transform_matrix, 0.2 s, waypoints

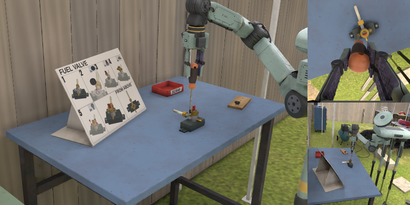R 555 271 242, 0 0 -100, -25 -97 0, 32. Base. Camera -384 1311 631, 70 -63 -35, -66 -75 3
matrix: 0.969 -0.246 0.002 0.555 -0.246 -0.969 0.002 0.271 0.002 -0.002 -1.000 0.242; gripper: 0.032
base: 0.000 0.000 0.000

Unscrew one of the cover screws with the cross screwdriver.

matrix: 0.950 -0.313 0.002 0.555 -0.313 -0.950 0.002 0.271 0.002 -0.002 -1.000 0.240; gripper: 0.000
